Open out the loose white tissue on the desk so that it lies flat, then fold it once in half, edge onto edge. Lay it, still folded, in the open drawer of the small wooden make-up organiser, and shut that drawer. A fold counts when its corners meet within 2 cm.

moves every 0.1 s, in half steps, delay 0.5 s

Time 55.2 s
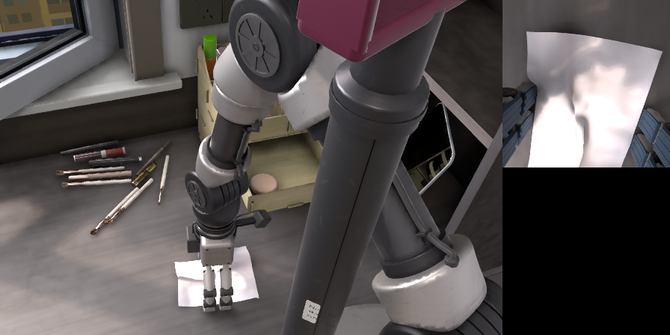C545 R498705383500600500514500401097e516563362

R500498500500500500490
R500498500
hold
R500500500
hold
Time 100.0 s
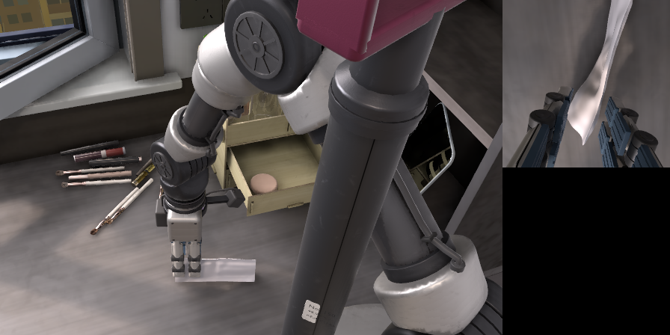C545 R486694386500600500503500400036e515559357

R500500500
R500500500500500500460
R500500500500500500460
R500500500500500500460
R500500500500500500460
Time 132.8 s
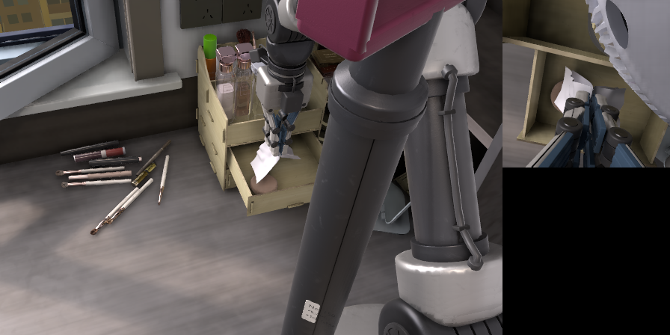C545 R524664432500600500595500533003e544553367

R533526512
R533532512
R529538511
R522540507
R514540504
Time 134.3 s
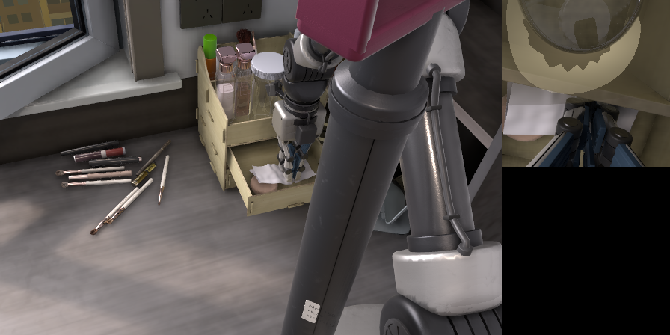C545 R534684435500600500595500533003e547563377

hold
R502502501498500499510
R506502502500500500518
R506502502
R506500502500500500519
R504502500
R504502500498500499506
R504502500
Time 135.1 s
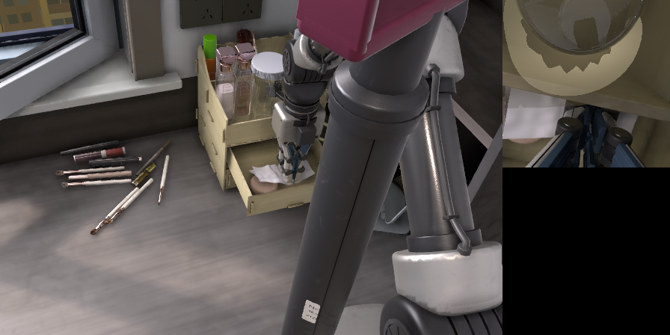C545 R534684435500600500595500533004e546563378

R502500501500500500500
R502486501
R501472498500500500508
R497458493502500501500
R495452485503500502515
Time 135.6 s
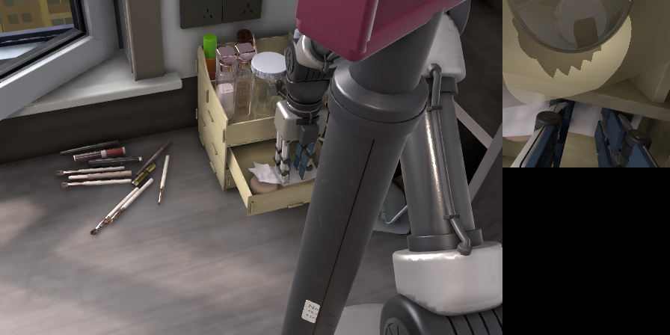C545 R535684436500600500594500533030e547563378

R492448479504500500500
R492446476504500500515
R490450475504500500500
R492458479503500502500
R494474487
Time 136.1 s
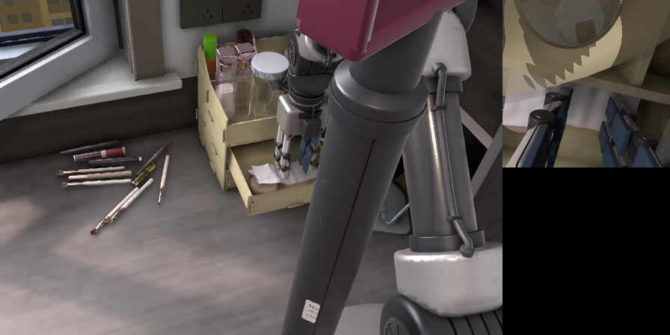C545 R535679436500600500594500533038e548560375

hold
R500500500500500500500
hold
hold
R506500480502500501493
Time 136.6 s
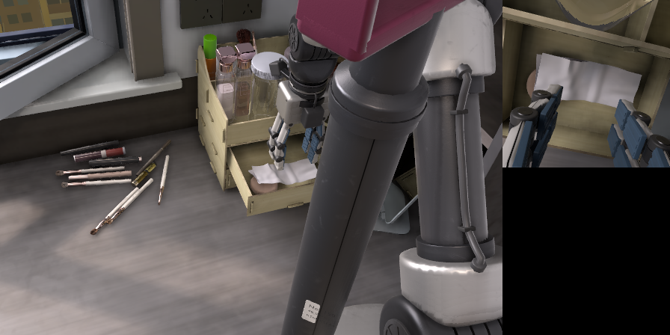C545 R533667430499600505594500533056e549551365

R511500453502500501480
R521498423502500501500
R524498411504500500474
R525508409
R522522417503500502500
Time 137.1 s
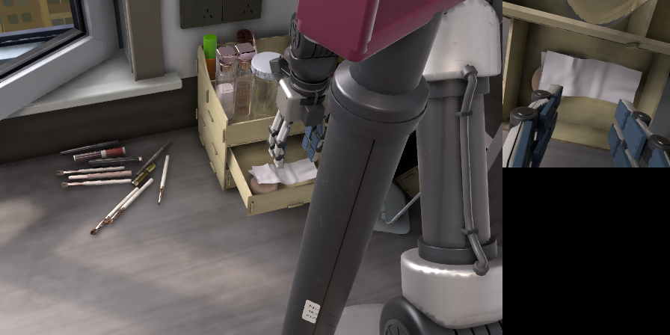C545 R533666429498600505594500533056e549550364

R514550445
R506570475502500501500
R497566505504500500500
R490542527506500502500
R484518547510500504500
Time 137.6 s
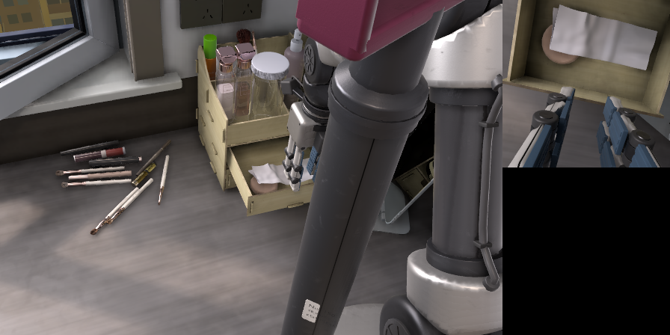C545 R538666412498600508595500533028e552542352

R481508559510500504500
R478504569511500505500
R474502571512500503500
R473502575514500504500
R475502572514500504500
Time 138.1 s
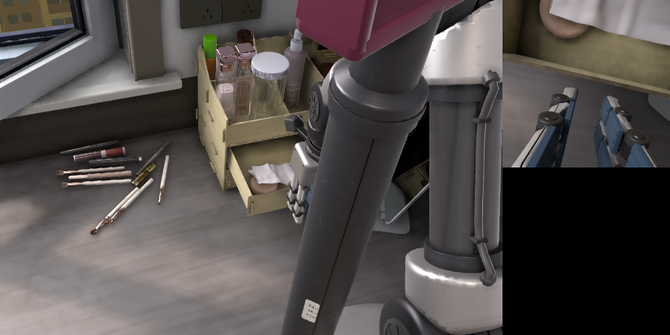C545 R539679407496599511595500533026e551545358

R476502570511500505500
R478502564511498505500
R482502550
R486502536506500502500
R488500530
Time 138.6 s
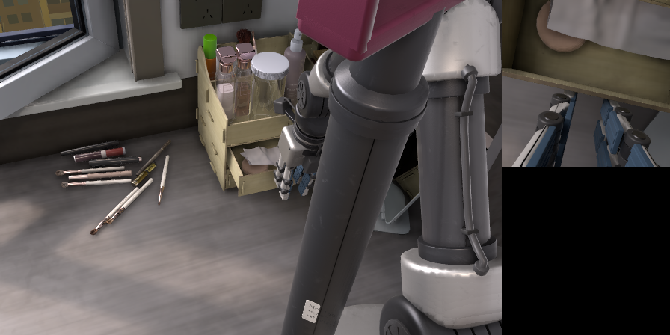C545 R533680424493598520594500533026e548550364

R491500525504500500500
R495500516
hold
hold
R504494490502500501509
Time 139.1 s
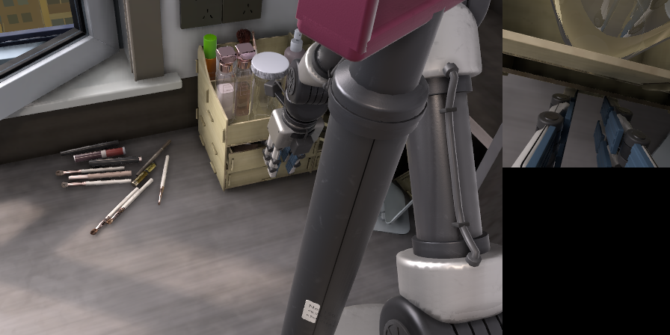C545 R528681438490596527594500533026e547555370

R511488471502500501521
R516480456
R516478456498500499530
R513476465494500498500
R510478473492500497526
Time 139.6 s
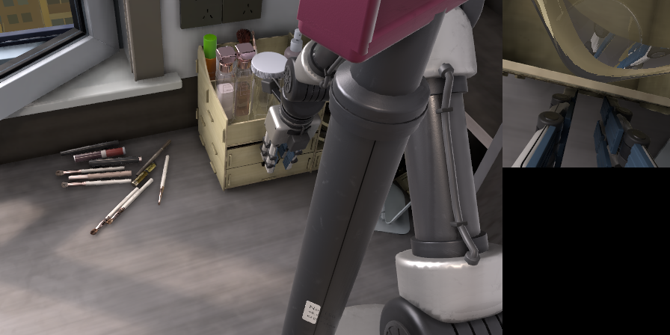C545 R527681440490595528594500533026e546556371

R507476478492500497500
R506476480492500497521
R505474482492500497500
R506474483492500497520
R506474483492500497500
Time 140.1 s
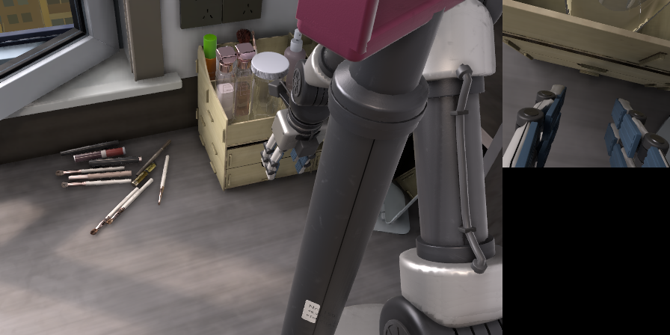C545 R530677432490596528594500533054e548551365

R506476483492500497517
R507476481492500497500
R506476483492500497522
R506474483492500497500
R506476483492500497500
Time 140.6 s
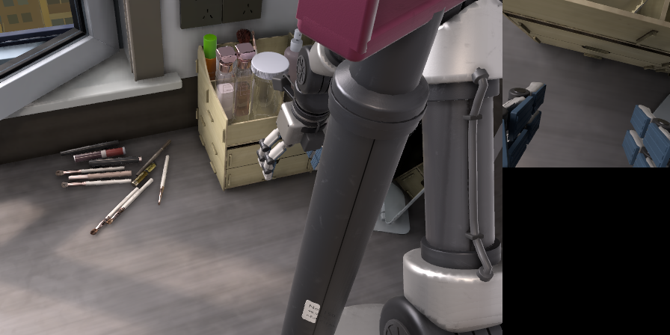C545 R532670427492597522594500533091e550547360

R503484488
hold
hold
hold
hold
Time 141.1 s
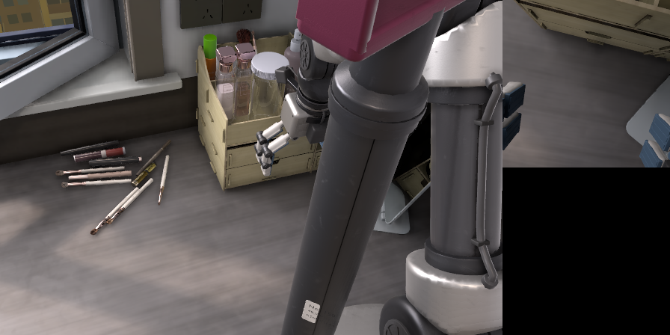C545 R534664422495599515594500533120e551544355

hold
hold
hold
hold
hold
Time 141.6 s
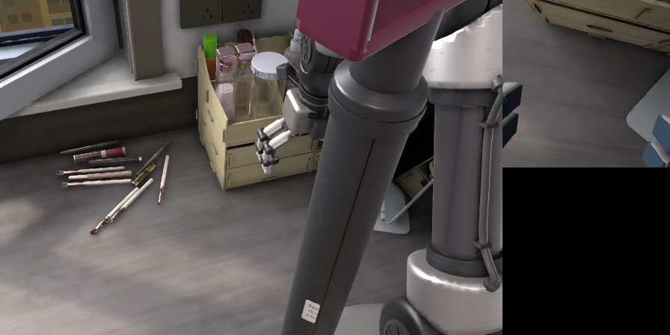C545 R534662421495599513594500533120e551543354

hold
hold
hold
hold
hold
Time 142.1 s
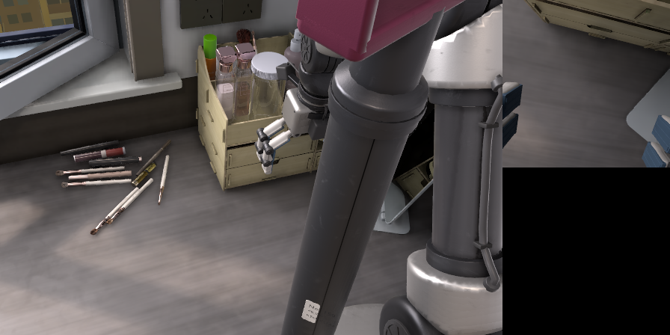C545 R534662421495599513594500533120e551543354

done
